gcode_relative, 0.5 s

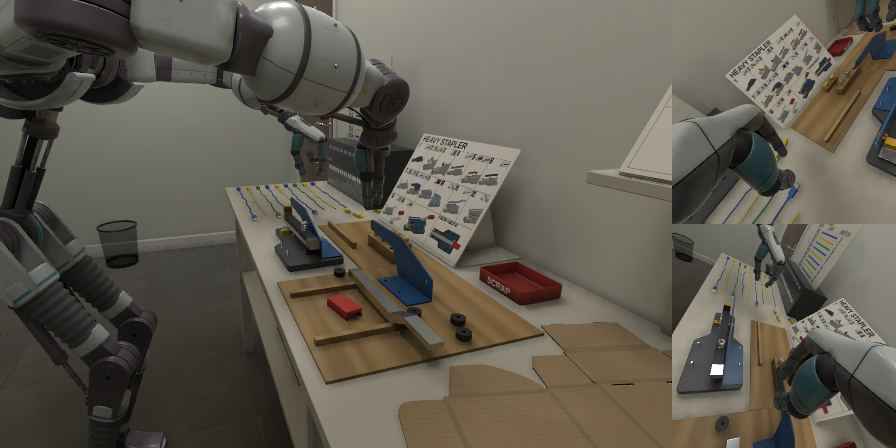R 730 -279 169, -1 0 -100, 32 95 0, 22, tips 21 37 153, 30 79 155, 6 79 155. L 640 150 156, 0 0 -100, -97 26 0, 13, tips 22 -35 153, 23 -82 155, 8 -54 93. Camera 534 -1143 385, 14 95 -30, 99 -14 0

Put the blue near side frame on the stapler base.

T1 G91 G1 X21.1 Y-25.2 Z0.4 A0.0 B0.1 C-20.0 S21.4
T2 G91 G1 X0.0 Y0.1 Z0.0 A0.0 B0.0 C0.0 S13.2
